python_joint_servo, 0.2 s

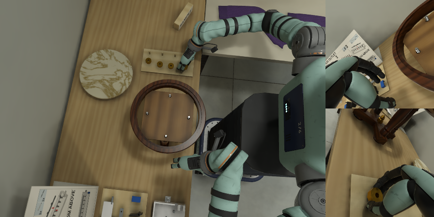R joints 7 48 -10 106 87 -74 -13, 413 -297 802, 0 0 -100, 64 77 0, 22, tips 13 23 104, 20 58 105, 5 57 105. L joints 74 60 -57 140 107 -136 152, 398 157 1037, 0 0 -100, -97 -25 0, 39, tips 12 -14 104, 20 -65 105, 5 -65 105. Torso joints 266. Base. Camera 484 191 1841, 1 -25 -97, -99 -11 2
right.servo_j([0.124, 0.839, -0.176, 1.849, 1.526, -1.285, -0.227])
right.gripper.move(0.022)
right.move_thumb(0.013, 0.023, 0.104)
right.move_index(0.020, 0.058, 0.105)
right.move_middle(0.005, 0.057, 0.105)
left.servo_j([1.296, 1.055, -0.988, 2.446, 1.861, -2.365, 2.650])
left.gripper.move(0.039)
left.move_thumb(0.012, -0.014, 0.104)
left.move_index(0.020, -0.065, 0.105)
left.move_middle(0.005, -0.065, 0.105)
torso.move(0.266)
base.move(0.000, 0.000, 0.000)

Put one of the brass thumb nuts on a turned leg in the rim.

right.servo_j([0.134, 0.872, -0.171, 1.877, 1.562, -1.307, -0.201])
right.gripper.move(0.007)
right.move_thumb(0.014, 0.033, 0.101)
right.move_index(0.019, 0.051, 0.104)
right.move_middle(0.005, 0.049, 0.103)
left.gripper.move(0.040)
left.move_thumb(0.013, -0.013, 0.104)
